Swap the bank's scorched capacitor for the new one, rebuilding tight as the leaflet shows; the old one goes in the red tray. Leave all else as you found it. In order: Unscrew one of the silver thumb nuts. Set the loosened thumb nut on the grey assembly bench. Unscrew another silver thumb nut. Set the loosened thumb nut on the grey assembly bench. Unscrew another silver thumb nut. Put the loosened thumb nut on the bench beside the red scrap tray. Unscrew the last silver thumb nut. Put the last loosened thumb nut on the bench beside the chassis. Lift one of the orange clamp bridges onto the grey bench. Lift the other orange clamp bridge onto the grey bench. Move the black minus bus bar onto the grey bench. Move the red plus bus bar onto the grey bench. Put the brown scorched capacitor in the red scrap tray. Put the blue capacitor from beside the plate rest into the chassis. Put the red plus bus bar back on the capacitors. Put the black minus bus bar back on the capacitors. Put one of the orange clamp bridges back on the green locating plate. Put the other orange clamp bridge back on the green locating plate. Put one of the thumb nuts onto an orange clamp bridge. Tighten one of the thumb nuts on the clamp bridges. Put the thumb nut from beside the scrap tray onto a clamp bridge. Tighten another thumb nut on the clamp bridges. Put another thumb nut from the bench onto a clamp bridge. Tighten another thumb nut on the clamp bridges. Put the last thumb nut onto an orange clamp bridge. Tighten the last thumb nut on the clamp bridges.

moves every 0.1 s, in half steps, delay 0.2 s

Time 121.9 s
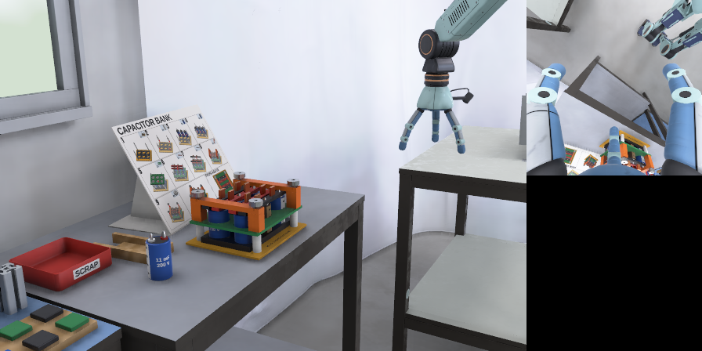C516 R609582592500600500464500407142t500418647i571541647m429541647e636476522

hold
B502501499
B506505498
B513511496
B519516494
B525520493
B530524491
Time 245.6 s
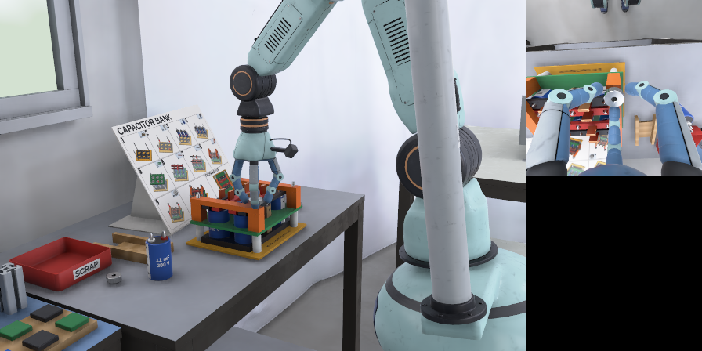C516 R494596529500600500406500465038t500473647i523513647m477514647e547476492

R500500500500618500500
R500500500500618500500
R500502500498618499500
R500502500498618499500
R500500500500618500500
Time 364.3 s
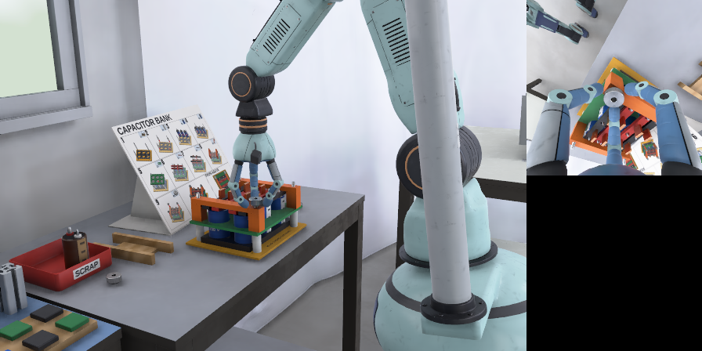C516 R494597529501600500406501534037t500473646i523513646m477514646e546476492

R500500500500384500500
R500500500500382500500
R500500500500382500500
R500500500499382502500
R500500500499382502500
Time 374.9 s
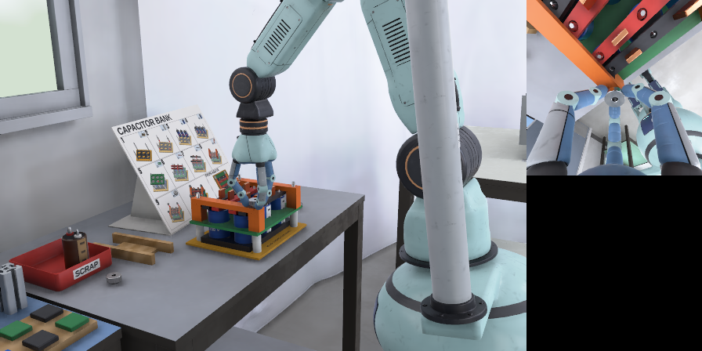C516 R494597529500600500596500471025t500480647i518511647m483511647e546476492

Rt500495500i504502499m495502500
Rt500498500i502501500m497501500
R500500500500490500500
R500500500500450500500i500499500
R500500500500406500500
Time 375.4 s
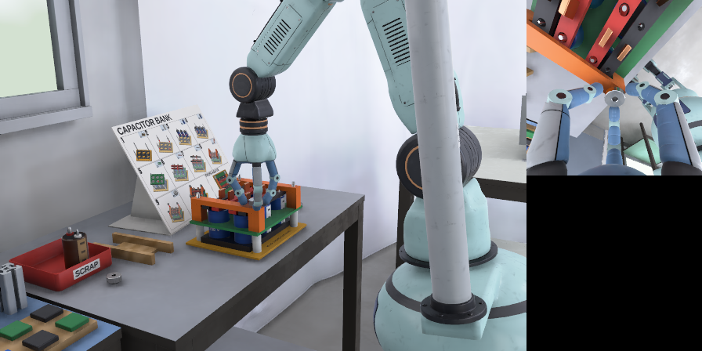C516 R494597529500600500592500461038t500473646i523514646m477513646e547476492

R500500500500386500500
R500500500500382500500
R500500500500382500500
R500500500500382500500
R500500500499384502500
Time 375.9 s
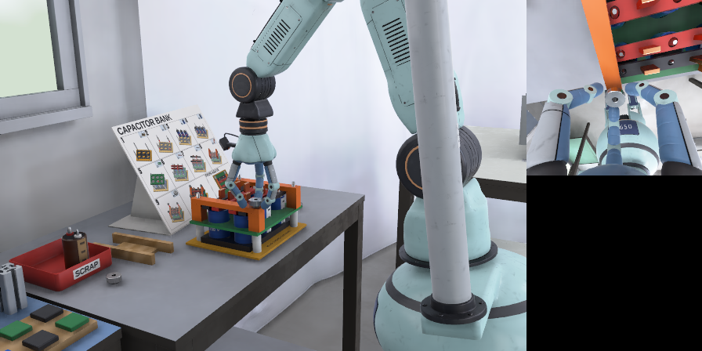C516 R494597529500600500591500542037t500473647i523513646m476513646e546476492

R500500500499382502500
R500500500502382501500
R500500500502382501500
R500500500500382500500
R500500500500382500500
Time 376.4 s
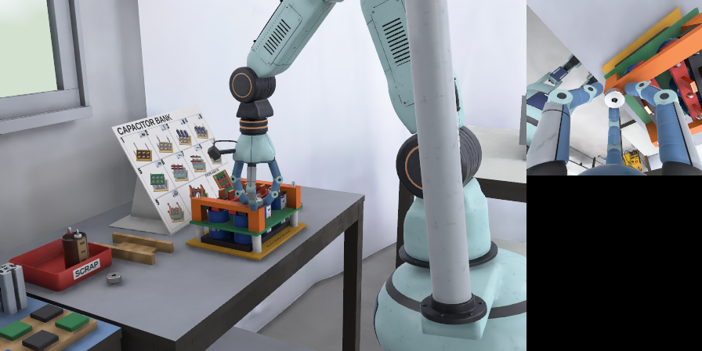C516 R494597529500600500501500600037t500473647i523513646m476513646e546476492

R500500500500384500500
R500500500500384500500
R500500500500384500500
R500500500500382500500
R500500500500382500500
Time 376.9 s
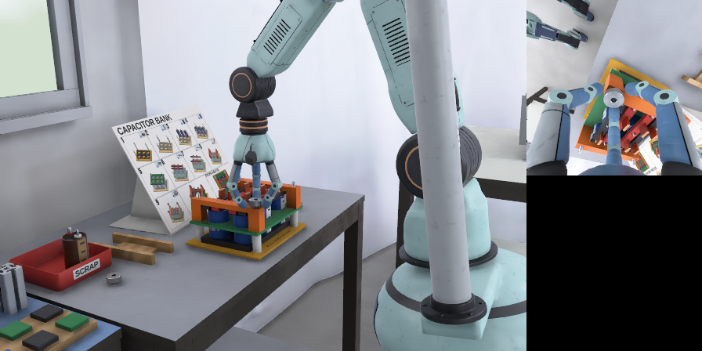C516 R494597529500600500411500545037t500473647i523513646m476513646e546476492

R500500500500382500500
R500500500502382501500
R500500500502382501500
R500500500500382500500
R500500500500380500500
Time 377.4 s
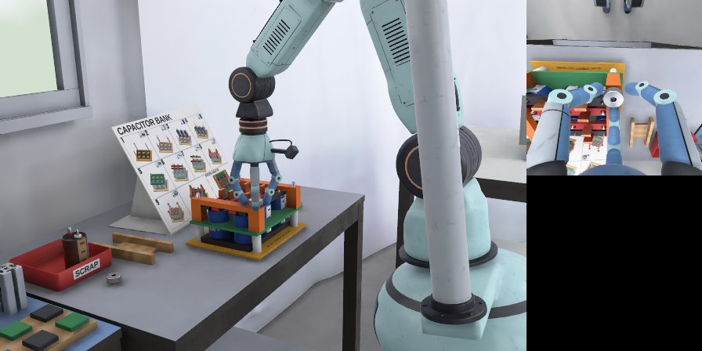C516 R494597529500600500421500439037t500473647i523513646m476513646e546476492

R500500500500382500500
R500500500500384500500t500505500i496498500m504498500
R500500500499382502500
R500500500501392503500t500505500i496498500m504498500
R500500500502432501500t500505500i496498500m504498500
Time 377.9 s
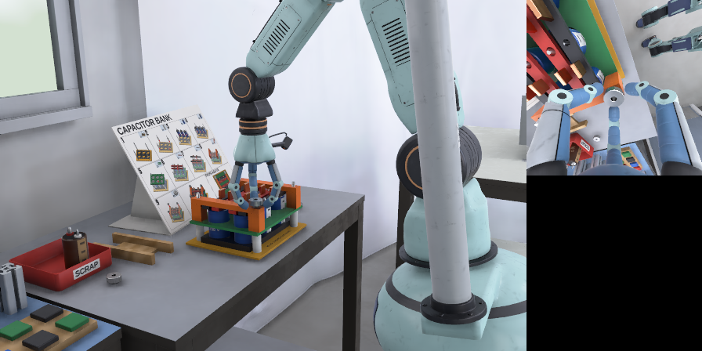C516 R494597529501600500522500402036t500474647i523513646m477513646e546476492

R500500500500476500500t500505500i496497500m504498500
Rt500500499i500499500m504498500
Rt500499499m502499500
R500500500500510500500t500510496i489493495m510495495
R500500500500550500500t500517493i481489490m517490490
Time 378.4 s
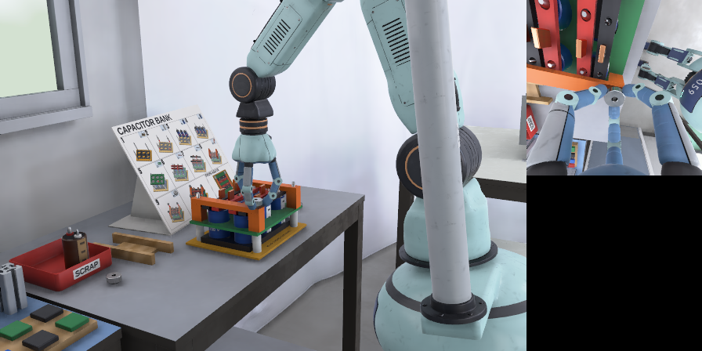C516 R494597529500600500568500427026t500479647i519512647m482510647e546476492

R500500500500594500500t500518493i479488489m518489490
R500500500500616500500t500517492i479488488m518488489
R500500500498618499500t500519491i477487486m520487487
R501500498498618499500t500521490i474486484m523486485
R501500498499620497500t500522489i473485483m524485484
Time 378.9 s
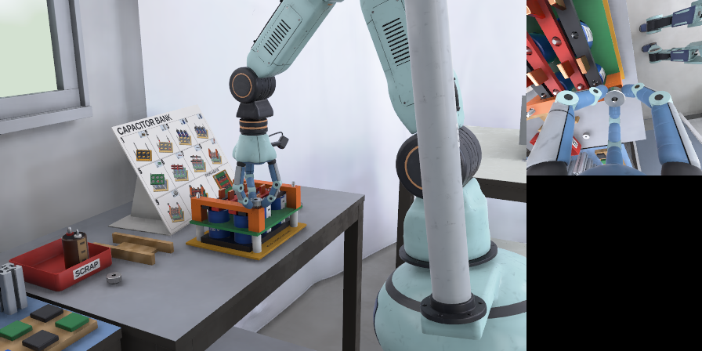C516 R494597529500600500515500401023t500481646i518510646m484510646e546476492

R501500498499616497500i474485483
R499500497500616500500
R499500497500620500500
R499500497500618500500
R498500499498616499500
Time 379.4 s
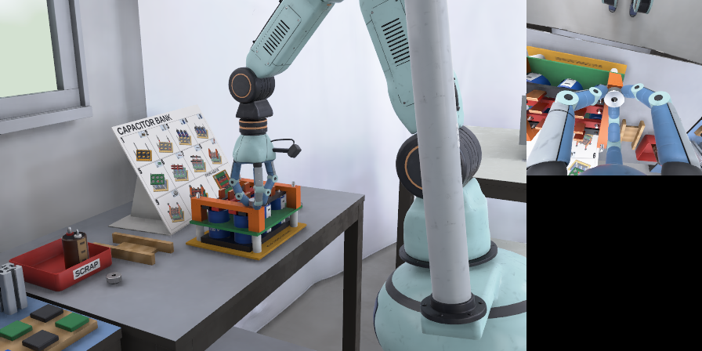C516 R494597529500600500417500444022t500481646i517510646m483509646e546476492

R499500497497618501500
R499500497500620500500
R498500499500618500500
R498500499500618500500
R498500499500616500500
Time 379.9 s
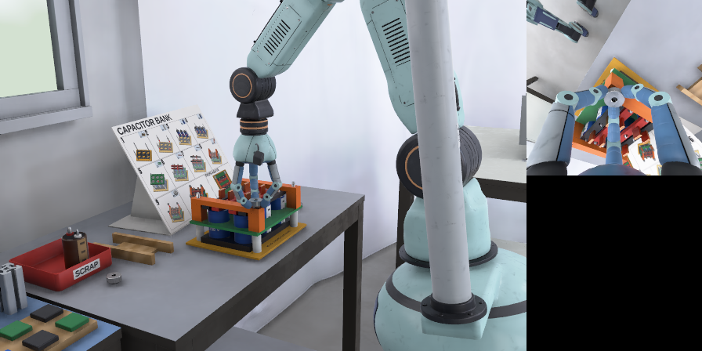C516 R494597529500600500414500551022t500481646i516511646m483509646e546476493

R498500499500618500500
R498500499500618500500
R498500499500618500500i476484484
R498500499500618500500
R498500499500618500500
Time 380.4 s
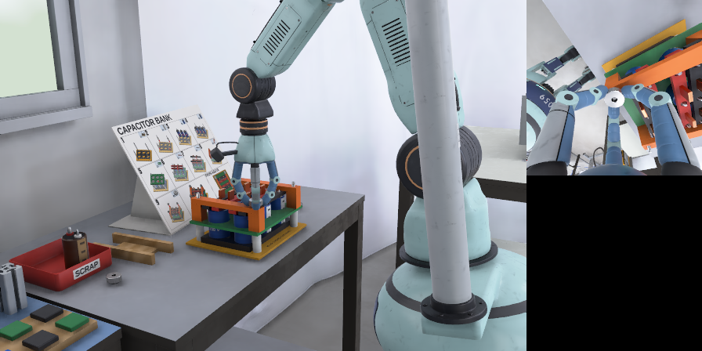C516 R494597529500600500509500600022t500481646i516511646m483509646e546476492

R498500499500616500500
R498500499500616500500
R498500499500616500500t500516492i481487488m520489488
R498500499500620500500t500506498i493495497m507496497
R500500500500610500500t500499500i500501500m499500500
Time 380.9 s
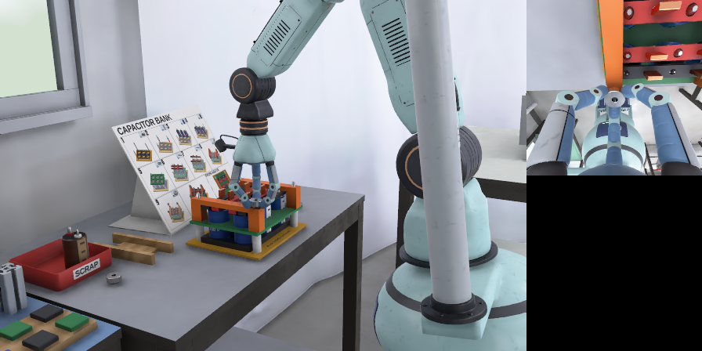C516 R494597529500600500593500536022t500481646i517511646m483510646e546476492

R500500500500568500500t500497500i502502500m497501500
R500500500500524500500t500495500i503502500m495502500
Rt500493500i504503500m494502500
Rt500495500i504502500
Ri502501500
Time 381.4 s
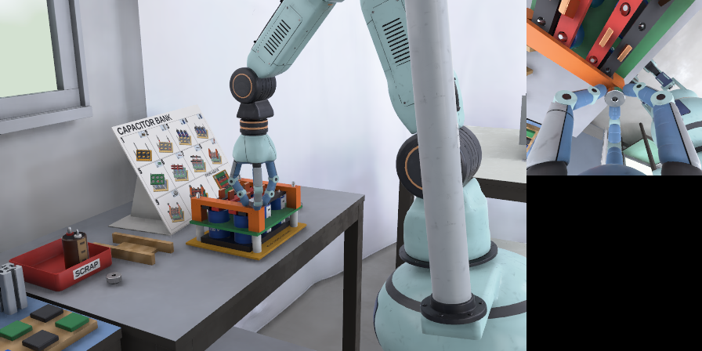C516 R494597529499600500592501462029t500478647i520512647m481512646e546476492

R500500500500492500500m499501500
R500500500500454500500
R500500500500414500500
R500500500500398500500
R500500500502394501500
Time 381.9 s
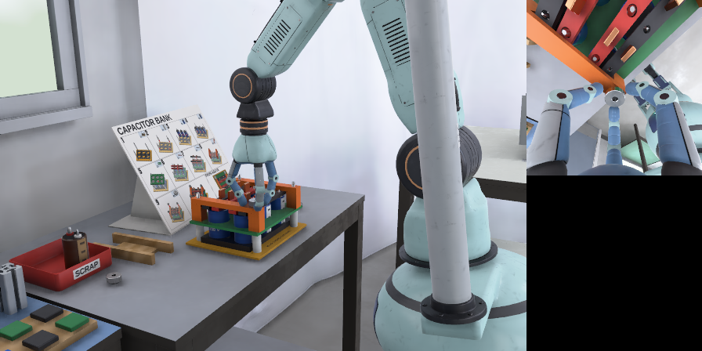C516 R494597529499600500597500477038t500473647i523514647m477513646e546476492

R500500500502394501500
R500500500500392500500
R500500500500392500500
R500500500500394500500
R500500500500394500500
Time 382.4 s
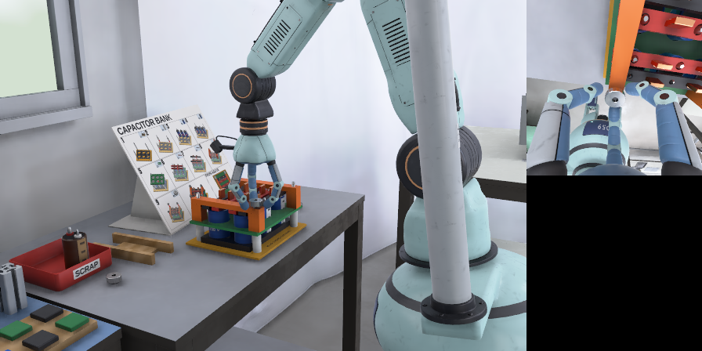C516 R494597529500600500571500570038t500473647i523514647m477514646e546476492

R498500499499392502500i501496500
R498500499499392502500i501496500
R500500500502392501500
R500500500502392501500
R500500500500394500500
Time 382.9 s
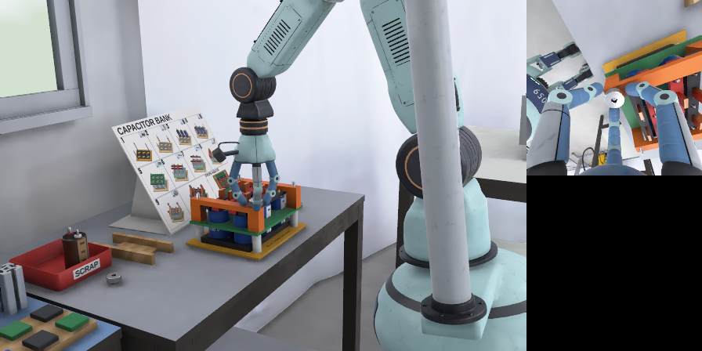C516 R494597529499600499477500597038t500473647i523514647m477514646e546476492

R500500500500394500500
R500500500500392500500
R500500500500394500500
R500502500502394501500t500505500i495497500m504498500
R500500500502392501500
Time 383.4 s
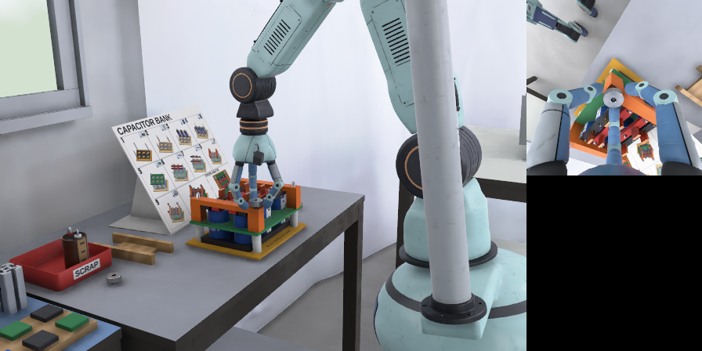C516 R494597529500600499405500531038t500473647i523513647m477514646e546476492

R500500500500398500500t500505500i495497500
R500500500500438500500t500505500i495497500m504498500
Rt500501500i495497500m504498500
Rt500500499i500499499m504498500
Rt500506498i494496497m505497498
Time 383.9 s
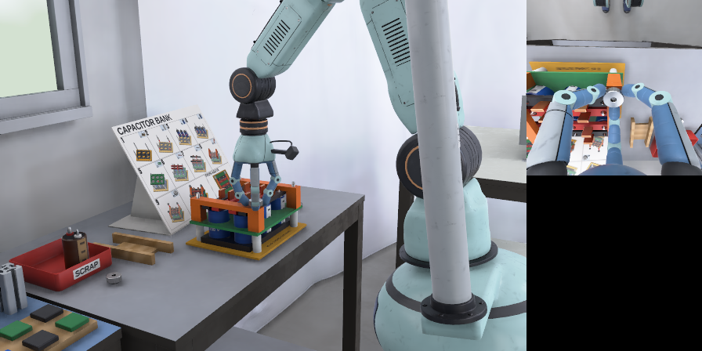C516 R494597529500600499416500446028t500478647i518511647m481512646e546476492

R499500502500508500500t500516493i483490490m515491491
R500500500500544500500t500523489i473485483m524486485
R500500500500584500500t500518492i478487487m519488489
R500500500498604499500t500519491i477486486m519487488
R500500500498606499500t500521490i475485484m522486486
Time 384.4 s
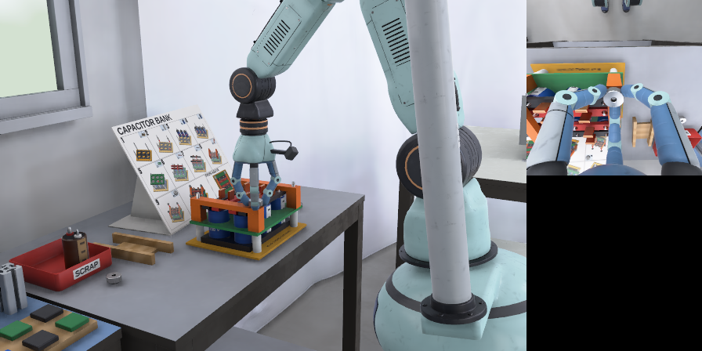C516 R494597529500600500409500458024t500479646i517510647m483511646e546476492

R500500500500608500500t500523488i473484481m525485483
R500500500500608500500t500524487i472483480m526484482
R500500500498606499500
R500500500498608499500t500523488
R500500500500606500500t500521490i473486483m524485485
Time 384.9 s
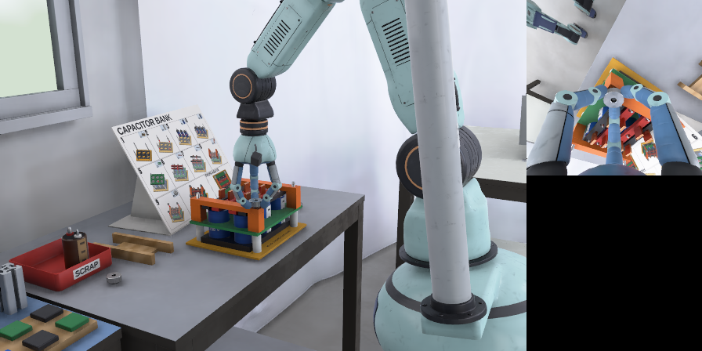C516 R494598529499600500416500554023t500480646i516510646m483510646e546476492

R500500500501606498500i471491483m522482484
R500500500499608497500t500523488i469490481m524479482
R501500498498606499500i469490481
R501500498500606500500i469490481m524478481
R501500498500608500500
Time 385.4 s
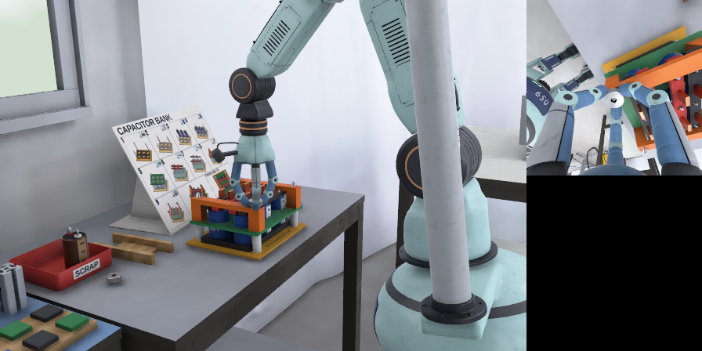C516 R494598529500600499502501600022t500481646i517506646m484513646e546476493

R501500498498608499500
R501500498498608499500i468491481
R501500498500608500500i468492481m523477481
R499500496500600500500
R499500496498562499500
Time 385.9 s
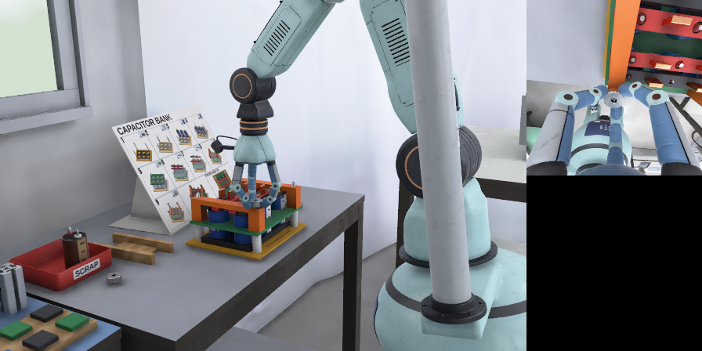C516 R494598529499600500586501551022t500481646i517506646m484513646e546476493

Ri466494480m521474481
R499500497500504500500i465496480m520472480
Ri465497480m520471481
hold
Rt501516492i471495485m518478485
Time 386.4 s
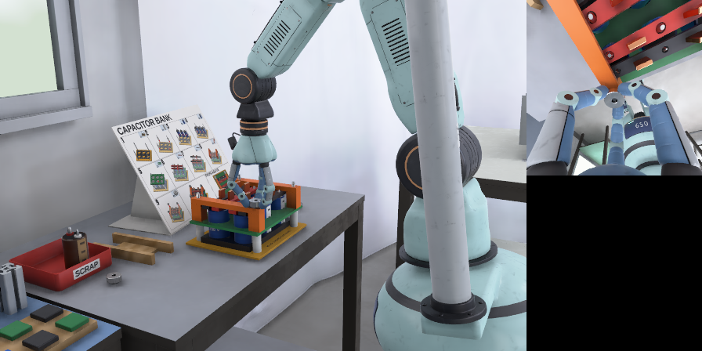C516 R494598529499600500600501506022t500482646i518505646m486515646e546476493

Rt500506498i490498497m506493497
Rt500499500i501500500m499500500
Rt500497500i502502500m497501500
R501500498t500495500i503503500m495502500
Rt500491500i506508499m490501500
Rt500493500i506509499m492499500
Ri503507500m495498501
Rm498498500
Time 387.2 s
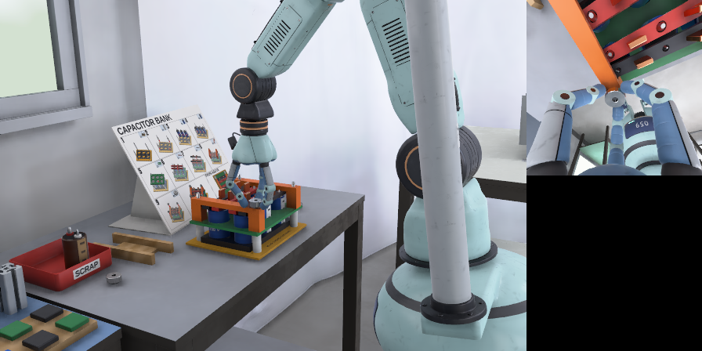C516 R494598529499600500600501506034t500476646i523508647m481518646e546476492

Ri499501501m499498501
hold
Ri499500500
hold
R500498500
R500482500
R496466499
R483464494500492500500
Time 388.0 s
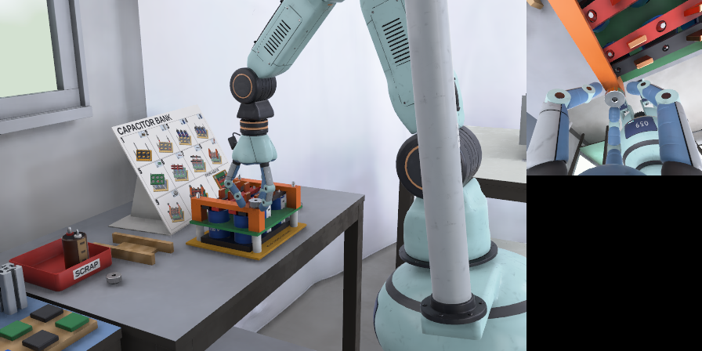C516 R494597529499600500600501506042t500471646i525514647m475515647e546476492

R464474487500480500500
R444498478501458498500
R427522474501434498500
R417534470500410500500
R416536468499396502500
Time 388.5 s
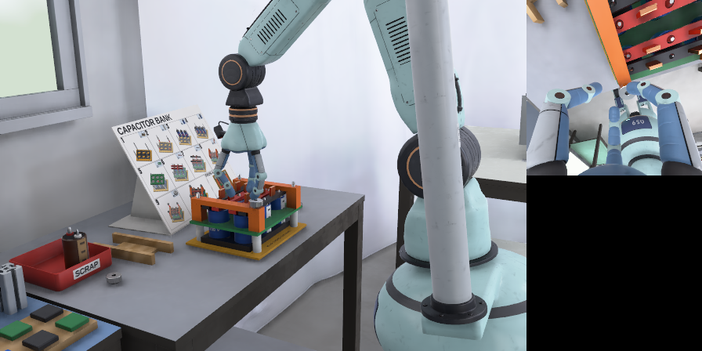C516 R487591526500600500597500523041t500471646i525514647m475515647e546476491

R416534468499390502500
R418534469499390502500
R416536468499390502500
R416536468499392502500
R418536469499392502500
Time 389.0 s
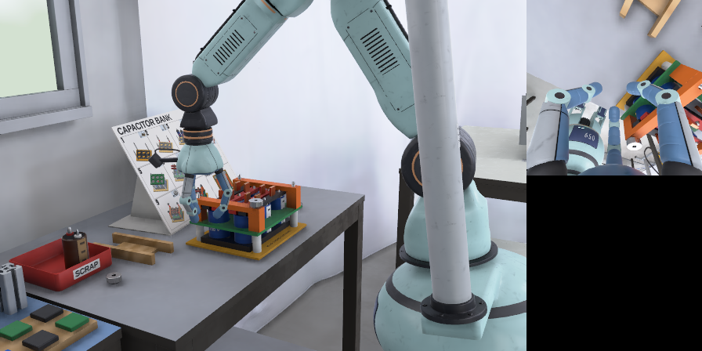C516 R464600517501600500537500593042t500471646i525514647m475514647e528485494

R418536469499392502500
R415536470499390504500
R415536470499392502500
R416534468501412503500
R420534469499432502500
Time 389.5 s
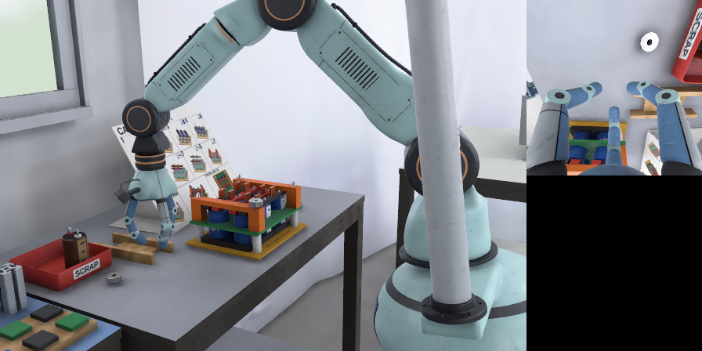C516 R441610508501600500438501578042t500471646i525514647m475514647e510498493

R437528475499458502500
R457518485499484502500
R479508493499496502500
hold
hold
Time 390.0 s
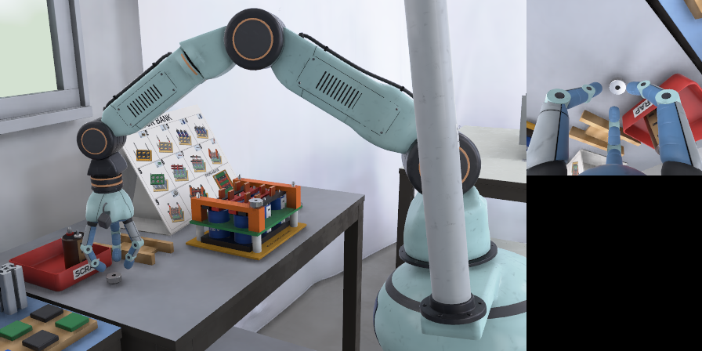C516 R422618500501600500406501535042t500471646i525514647m475514647e497513490

hold
R499516502
R501530503
R501536503
R500532500
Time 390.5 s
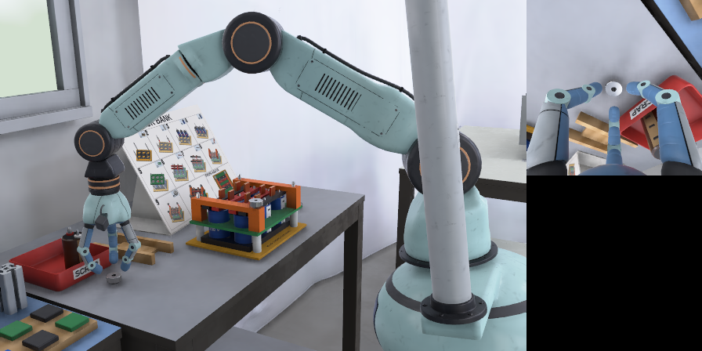C516 R421619500500600500406500534042t500471646i525514647m475514647e496514490

R500520500
hold
hold
Rt500504500i496498500m504497500
hold
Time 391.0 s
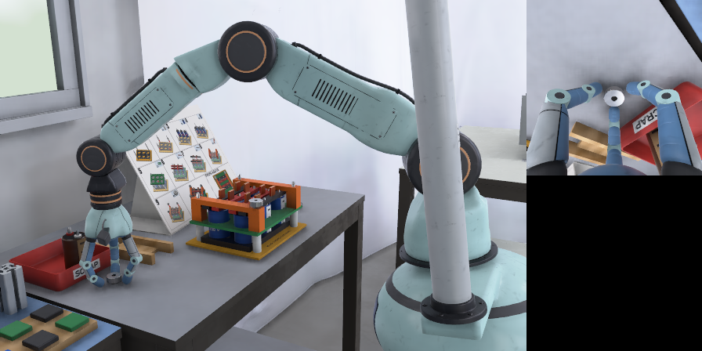C516 R421626500500600500406500534041t500471646i525514647m475514647e494517490

Rt500504500i496498500m504497500
Rt500504500i496497500m504498500
Rt500504500i496497500m504498500
Rt500504500i496497500m504498500
Rt500499500i499500500m504498500
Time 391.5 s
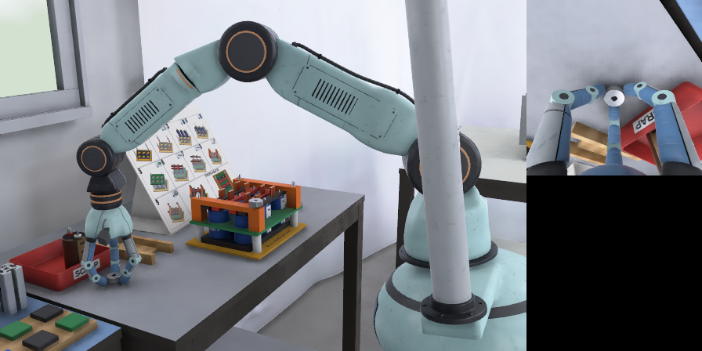C516 R421626500500600500406500534030t500477646i520512647m480511647e494517490

Rm504498500
Rt500508497i490494495m509495495
Rt500517493i480488489m518490489
Rt500519491i476486486m522488486
Rt500515494i481489490m517490491
Ri481490490m516490491
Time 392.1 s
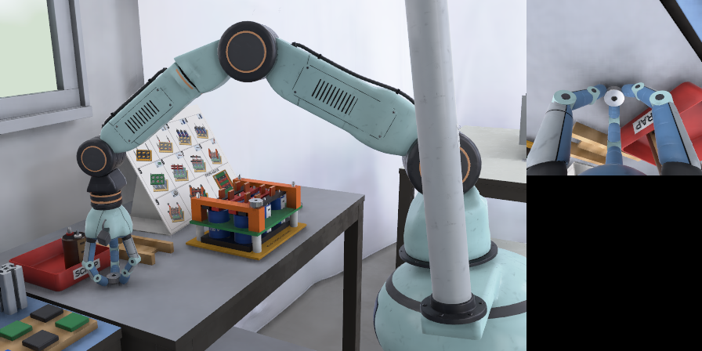C516 R421626500500600500406500534024t500479646i518510646m484509646e494517490

Rt500514494
R500500500502500501500i480490489m517489490
hold
Rt500515493i480489489m518489490
R500498500
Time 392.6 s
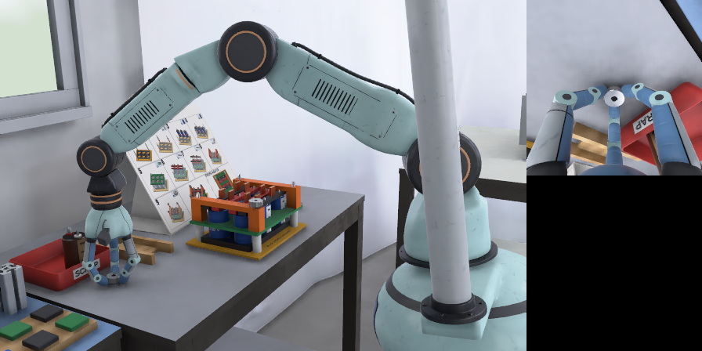C516 R421626500500600500406500534023t500479646i518510646m484509646e494517490

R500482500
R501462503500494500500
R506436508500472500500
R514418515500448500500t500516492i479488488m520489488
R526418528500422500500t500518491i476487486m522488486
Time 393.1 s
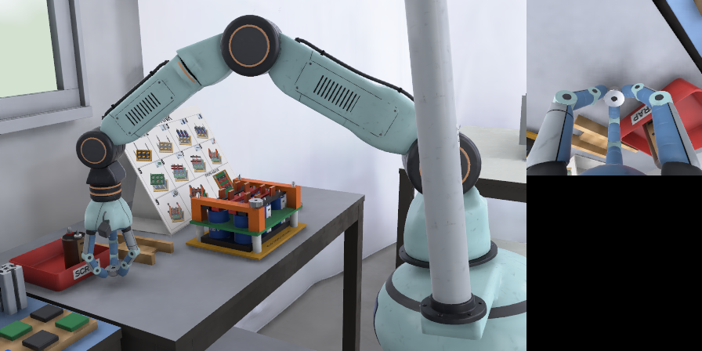C516 R422620501500600500405500530023t500480646i517510646m484509646e496515490

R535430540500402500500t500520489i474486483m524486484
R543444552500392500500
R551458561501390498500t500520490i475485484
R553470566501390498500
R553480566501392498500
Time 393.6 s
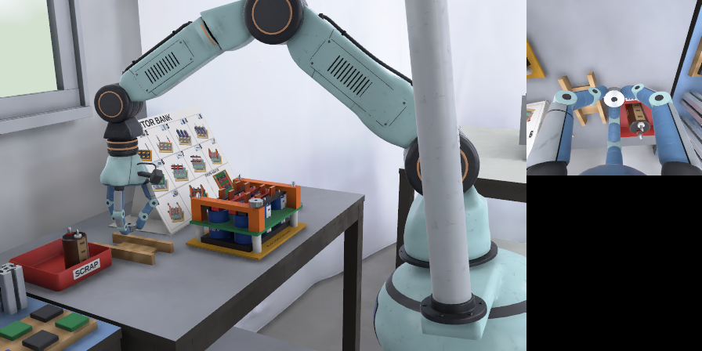C516 R431601511499600500415499448022t500480645i516511646m484509646e506502493

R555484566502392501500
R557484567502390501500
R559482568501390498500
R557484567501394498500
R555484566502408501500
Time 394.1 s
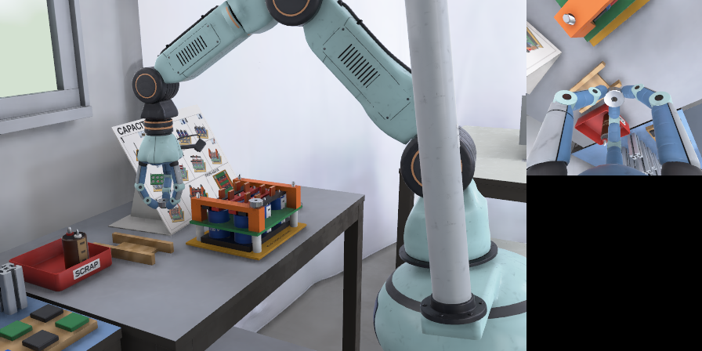C516 R446595530499600500502500400022t500480646i517511646m484509646e516494500

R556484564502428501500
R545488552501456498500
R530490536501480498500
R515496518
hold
